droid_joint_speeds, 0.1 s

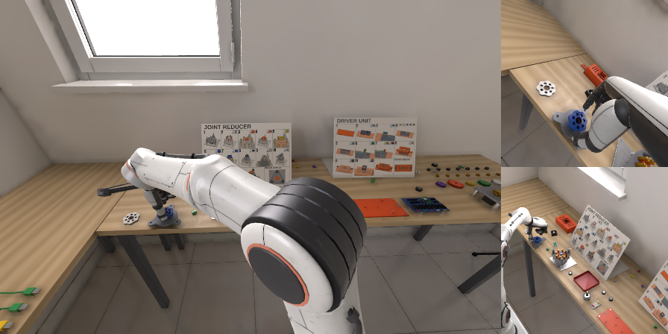R joints -47 15 94 -38 47 31, 542 453 68, 0 1 -100, 95 32 0, 41, tips 21 23 177, 22 109 178, 9 62 106, -14 57 94, -30 56 84. Torso joints 280. Base. Camera 29 154 586, 83 -4 -56, -5 -100 0

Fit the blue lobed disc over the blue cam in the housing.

[0.02, 0.04, 0.06, -0.01, -0.11, 0.08, 0.70, 0.000, 0.000, 0.000, 0.000, 0.000, 0.000, 0.000, 0.000, 0.000, 0.000, 0.000, 0.000, 0.000, 0.000, 0.000, 0.000, 0.000, 0.000, 0.00]
